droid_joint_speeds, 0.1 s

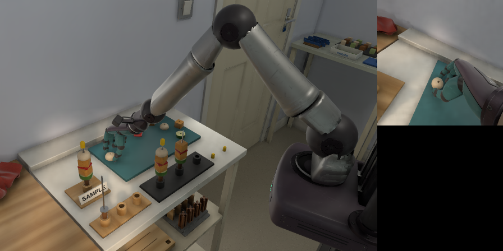R joints -3 53 -1 92 -12 -6 40, 674 56 27, 10 29 -95, 94 -33 0, 18, tips 15 23 124, 15 68 125, 6 44 71, -10 41 63, -21 39 57. Torso joints 680. Camera 158 738 710, 29 -78 -55, -91 -40 9

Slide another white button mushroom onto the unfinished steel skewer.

[0.01, -0.05, 0.01, 0.02, 0.00, 0.03, 0.00, 0.97, 0.000, 0.000, 0.000, 0.000, 0.000, 0.000, 0.000, 0.000, -0.010, 0.000, -0.001, -0.010, 0.000, 0.000, 0.000, 0.000]
